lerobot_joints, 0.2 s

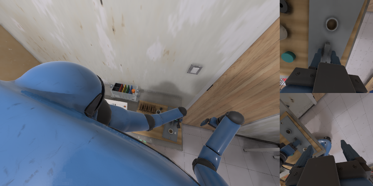R joints 4 20 92 0 -112 -4, 547 -251 216, 0 0 -100, 0 -100 0, 94. L joints -29 27 50 0 -77 48, 512 -27 45, -1 0 -100, 32 -95 -1, 33. Torso joints 840. Base. Head 38 55. Camera 87 44 936, 45 35 -82, 62 -79 0
{"right_j1.pos": 4.3, "right_j2.pos": 20.1, "right_j3.pos": 91.5, "right_j4.pos": 0.0, "right_j5.pos": -111.7, "right_j6.pos": -4.3, "right_grip.pos": 100, "left_j1.pos": -29.3, "left_j2.pos": 26.8, "left_j3.pos": 50.0, "left_j4.pos": 0.1, "left_j5.pos": -77.3, "left_j6.pos": 48.1, "left_grip.pos": 35, "t1.pos": 840.5, "forward.pos": 0.0, "left.pos": 0.0, "turn_left.pos": 0.0, "pan.pos": 38.0, "tilt.pos": 55.0}

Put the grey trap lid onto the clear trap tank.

{"right_j1.pos": 4.3, "right_j2.pos": 20.1, "right_j3.pos": 91.6, "right_j4.pos": 0.0, "right_j5.pos": -111.7, "right_j6.pos": -4.3, "right_grip.pos": 100, "left_j1.pos": -29.4, "left_j2.pos": 26.6, "left_j3.pos": 49.3, "left_j4.pos": -0.2, "left_j5.pos": -75.7, "left_j6.pos": 48.3, "left_grip.pos": 32, "t1.pos": 840.5, "forward.pos": 0.0, "left.pos": 0.0, "turn_left.pos": 0.0, "pan.pos": 38.0, "tilt.pos": 55.0}
